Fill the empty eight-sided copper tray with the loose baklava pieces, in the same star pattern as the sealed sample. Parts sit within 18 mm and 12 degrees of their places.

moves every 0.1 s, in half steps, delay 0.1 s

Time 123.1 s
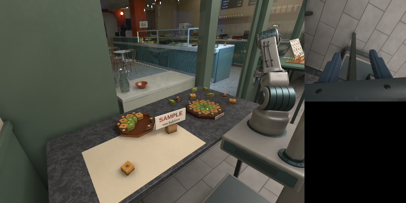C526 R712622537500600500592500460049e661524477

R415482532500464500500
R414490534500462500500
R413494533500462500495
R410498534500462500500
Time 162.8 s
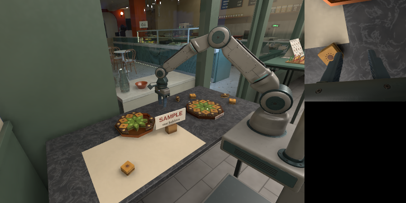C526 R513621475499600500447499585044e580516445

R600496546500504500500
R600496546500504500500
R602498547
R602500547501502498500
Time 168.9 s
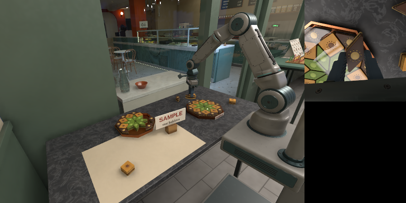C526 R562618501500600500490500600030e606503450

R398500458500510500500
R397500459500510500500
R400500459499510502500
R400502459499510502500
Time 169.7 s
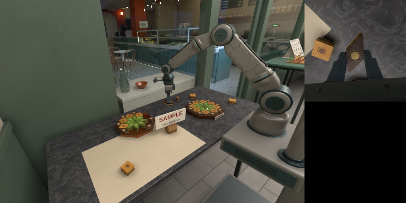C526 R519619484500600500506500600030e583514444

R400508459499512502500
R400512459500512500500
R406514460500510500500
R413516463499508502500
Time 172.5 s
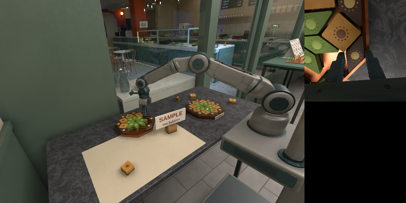C526 R480634470500600500517500598035e557544440

R500468500
R515456515500506500500
R539458538500518500500
R560464559500528500500
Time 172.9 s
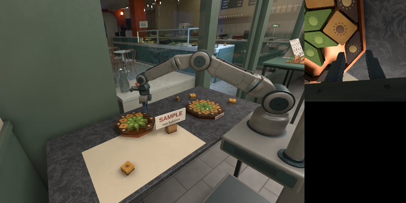C526 R482628472499600500521500598035e559540440

R568472568498532499500
R574480570498532499509
R575488573501532498500
R575490573501532498500e531474519
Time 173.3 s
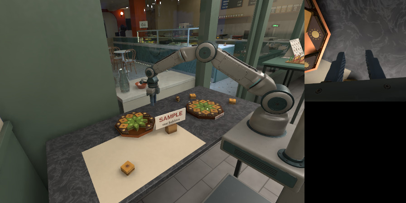C526 R497622486500600500543500590044e567531445

R573494572500532500500
R575496573500532500500
R575498576500532500500
R575502573500532500500
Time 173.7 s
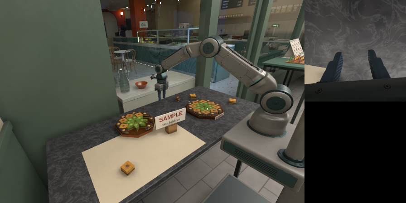C526 R513621502500600500563500578044e574526450

R575504573500532500500
R575506573500532500500
R575510573500532500500
R572516569500530500500
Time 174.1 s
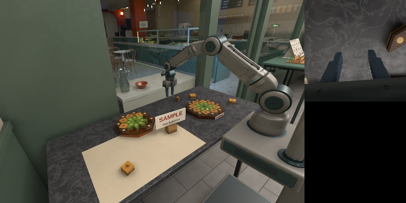C526 R527622515500600500578500562044e580525456

R567520567500530500500
R556522557500526500500
R541524542500520500500
R524518524500512500500
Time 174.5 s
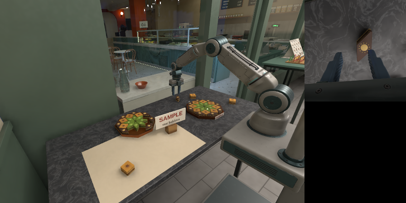C526 R542627530500600500590500543044e585528464

R511508510
hold
hold
R500520500
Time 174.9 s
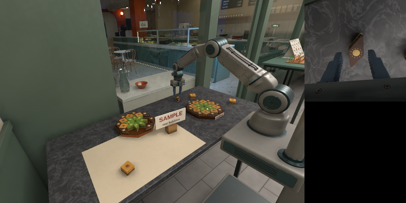C526 R544628533500600500592500539044e585530466

R502538501
R502538501
R503522499501502498500
R501510498
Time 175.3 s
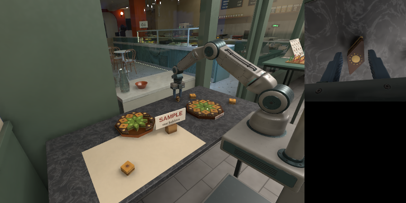C526 R545635533500600500592500539044e585532467

R498502499500500500500
hold
R502498501500500500483
R500500500
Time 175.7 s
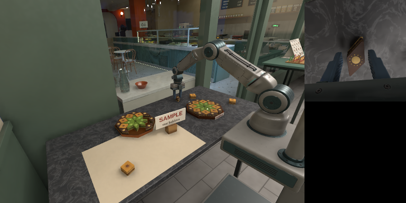C526 R545635533500600500592500539044e584533467

R500500500
hold
R500496500
R500480500500500500496
R496462495500498500500
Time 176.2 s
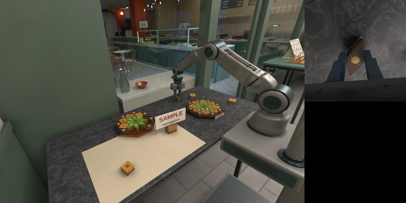C526 R545635533500600500592500539030e584533467

R478458468500484500500
R460464438500470500500
R449470421500464500500
R444476417500462500500
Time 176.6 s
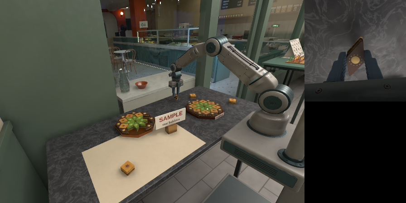C526 R539626524500600501586500552030e584527462

R444482417498462499500
R443486416498462499500
R443486416500462500500
R443488416500462500500
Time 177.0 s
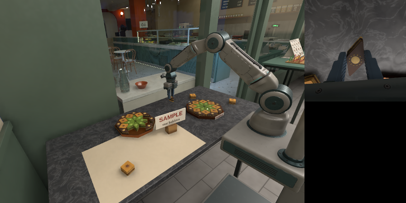C526 R527623506500600500568500574030e581521453

R444490417500462500500
R444492417500462500500
R444492417500462500500
R444492414499462502500
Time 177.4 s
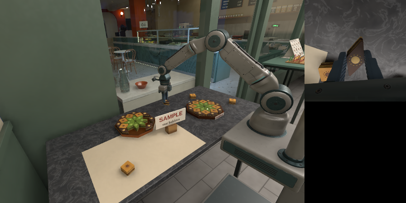C526 R515621488500600500544499590030e578519446

R443494416499462502500
R443496416500462500500
R443498416500462500500
R444498414500462500500
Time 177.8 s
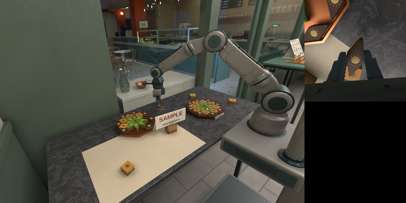C526 R502620470500600500517500599030e574519439

R445498415500462500500
R444500417500462500500
R443502416500462500500
R443504416500462500500
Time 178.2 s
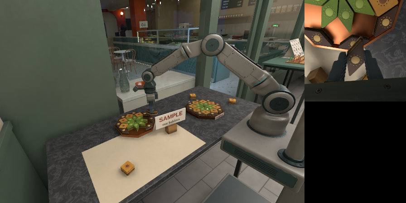C526 R490620452500600500488500599030e568522433

R443506416499462502500
R444508417499462502500
R446512417500462500500
R449516421500464500500
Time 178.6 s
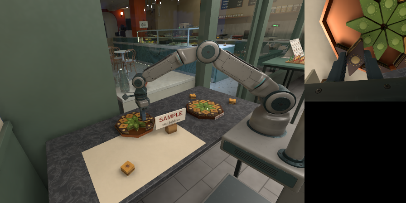C526 R478621434500600500461500592030e560529427

R458518437500470500500
R471518456499478502500
R485510476
hold
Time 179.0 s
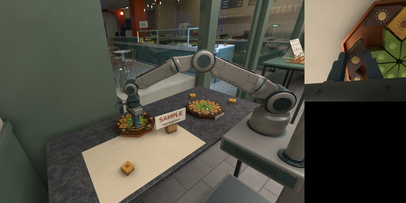C526 R470625421500600500443500582030e554538421

R500498500500500500500
hold
R500500500
hold
R502504501500498500500
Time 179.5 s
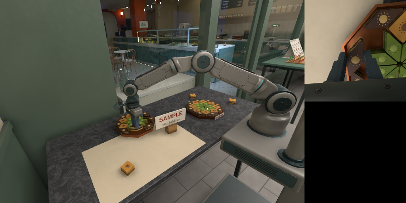C526 R470625421500600500443500582030e553539421

R504508502
R504514502
R502518501
R500528500
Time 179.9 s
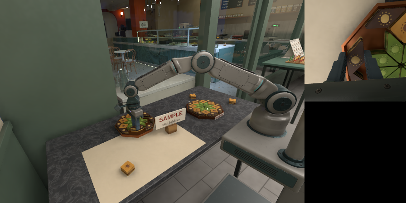C526 R470627421500600500442500582030e553539421

R500534500
R501530498
R502518496
R502508496
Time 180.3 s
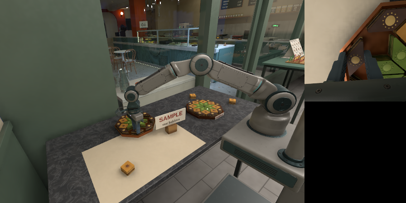C526 R470634421500600500442500582030e552542421

hold
hold
R500500500
R500500500500500500515
R500500500500500500505
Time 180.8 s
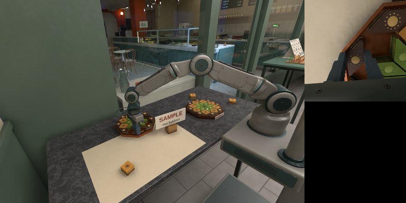C526 R470634421500600500442500582030e552542421

R500496500
R500480500
R501460494
R498450465500494500500
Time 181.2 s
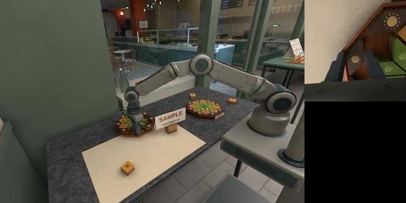C526 R470633421500600500442500582035e552542421

R496452430500490500500
R494464404501488498500
R492474394500486500523
R493486393500486500500
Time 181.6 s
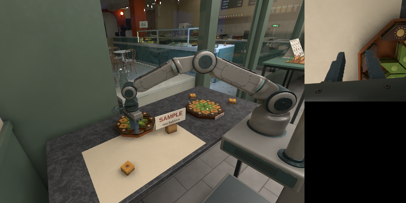C526 R470624411500600500439500579035e553538414

R492494390500486500500
R492502390500486500500
R493508393500488500500
R493516397500488500500
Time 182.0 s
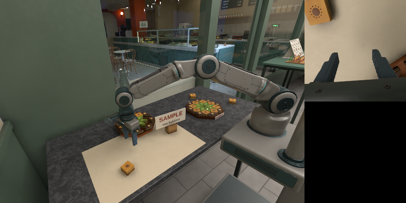C526 R467622384500600500430500571058e551541402

R494524404500488500500
R495530427500490500500
R497528453500492500500
R499516477
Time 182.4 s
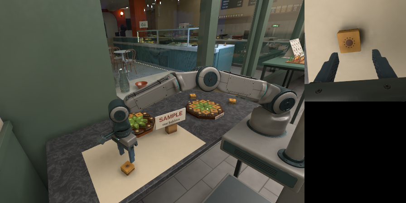C526 R466626365501600501424500565058e548550391

R500506491
hold
hold
hold
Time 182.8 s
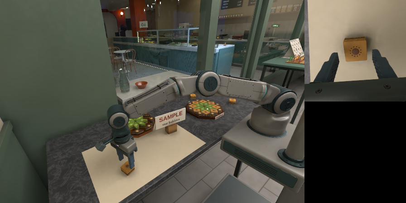C526 R466629362500600501423500563058e548553389

hold
R501512503
R501526503
R502528501
R500520500499500502500
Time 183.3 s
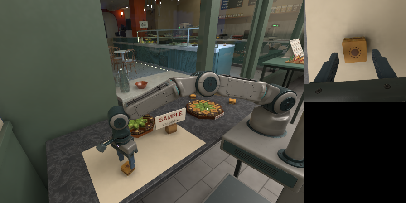C526 R466630362500600501423500563058e547553389

R500510500
hold
hold
R502498501500500500483
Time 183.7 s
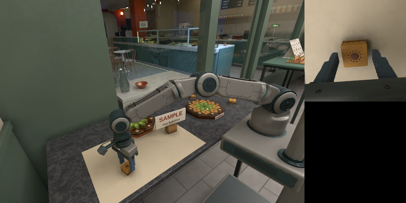C526 R466634362500600500423500564058e547554389

hold
R500500500
hold
R500496500
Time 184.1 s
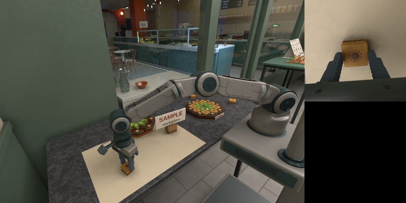C526 R466634362500600500423500564044e547554389

R500480500500500500496
R502460505500502500500
R498450533500504500500
R495450565500508500500
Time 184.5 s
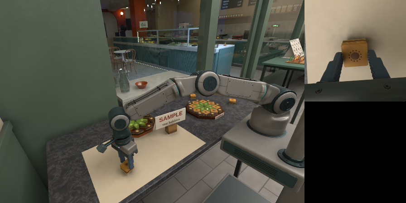C526 R466630362500600500423500564044e548552390

R495460588498510499500
R494468597500512500500
R494476601500512500500
R494482601500512500500
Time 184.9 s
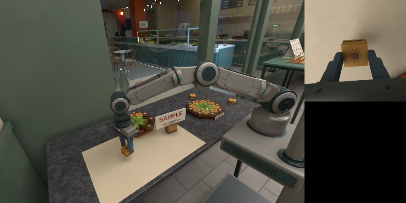C526 R465621379500600500428500569044e549545399

R493488603501512498500
R493492603501512498500
R493498603500510500500
R493502603502510501500
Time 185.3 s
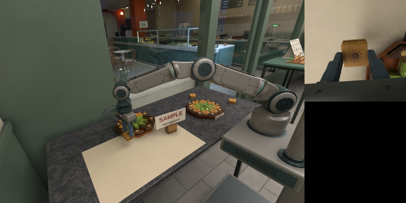C526 R464619401501600500434500575044e549544409

R494510597502512501500
R495518588500510500500
R496522568500508500500
R498522546500506500500
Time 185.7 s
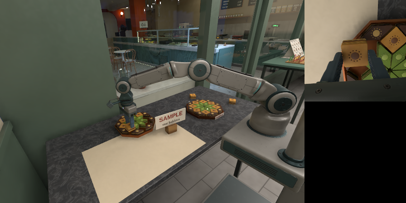C526 R462621421500600500440500580044e549548419

R500514521
R499504506
R500500500
hold
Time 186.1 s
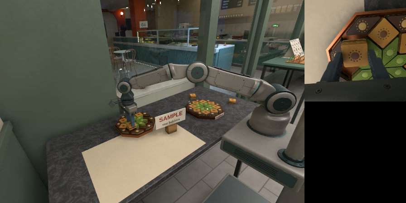C526 R462624427500600500442500582044e548551422

hold
R501502498
R499508497
R499514497
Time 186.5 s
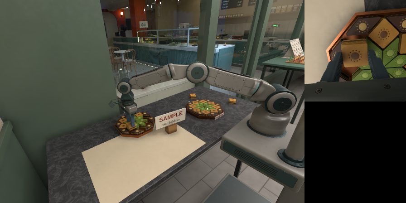C526 R462624427500600500442500582044e548551421

R500518500
R500522500
R502526501
R500524500
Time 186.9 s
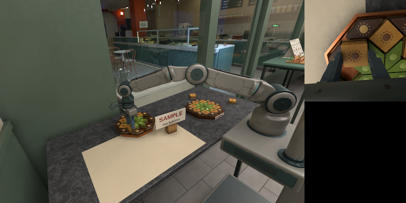C526 R462629427500600500442500582044e548552421

R500518500
R500510500
hold
hold
